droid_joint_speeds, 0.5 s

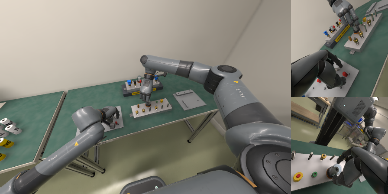R joints 78 49 -74 76 129 -94 -104, 548 -134 71, -3 3 -100, -82 56 4, 25, tips 17 18 123, 26 75 125, 6 43 75, -13 41 67. L joints 18 48 -43 137 21 -78 46, 466 84 41, 3 -2 -100, -93 38 -4, 17, tips 17 -23 124, 26 -70 125, 6 -43 75, -13 -40 66. Torso joints 606. Base. Head -14 45. Camera 130 -19 533, 69 -17 -71, -24 -97 0

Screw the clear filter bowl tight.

[0.00, -0.04, 0.01, -0.03, -0.02, -0.05, -0.06, 0.74, 0.000, 0.000, 0.000, 0.000, 0.000, 0.000, 0.000, 0.000, 0.000, 0.000, 0.000, 0.000, 0.00, 0.00, 0.00, 0.00, 0.00, 0.01, 0.00, 0.82, 0.000, 0.000, 0.000, 0.000, 0.000, 0.000, 0.000, 0.000, 0.000, 0.000, 0.000, 0.000, 0.001, 0.000, 0.000, 0.000, 0.00, 0.00]
